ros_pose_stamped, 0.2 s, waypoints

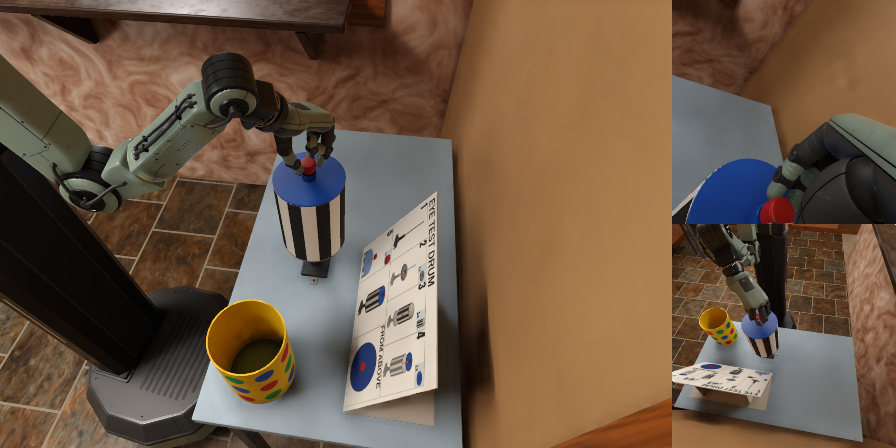R 540 207 1137, 8 -4 -100, 49 87 0, 20, tips 20 34 148, 31 72 150, 8 75 150, -14 51 67. Camera 759 -340 1715, -17 57 -80, 96 27 -1
pose: {position: {x: 0.5402, y: 0.2067, z: 1.1368}, orientation: {x: 0.253, y: 0.966, z: -0.011, w: 0.045}}
gripper: {position: 0.0203}
thumb: {thumb_x: 0.0196, thumb_y: 0.0341, thumb_z: 0.1484}
index: {index_x: 0.0311, index_y: 0.0723, index_z: 0.1497}
middle: {middle_x: 0.0076, middle_y: 0.0746, middle_z: 0.1499}
ring: {ring_x: -0.0136, ring_y: 0.0513, ring_z: 0.0675}

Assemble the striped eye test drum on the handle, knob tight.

pose: {position: {x: 0.5414, y: 0.2064, z: 1.1342}, orientation: {x: 0.330, y: 0.943, z: -0.015, w: 0.044}}
gripper: {position: 0.0057}
thumb: {thumb_x: 0.0208, thumb_y: 0.0528, thumb_z: 0.1433}
index: {index_x: 0.0289, index_y: 0.0641, index_z: 0.1468}
middle: {middle_x: 0.0074, middle_y: 0.0655, middle_z: 0.1465}
ring: {ring_x: -0.0136, ring_y: 0.0505, ring_z: 0.0680}
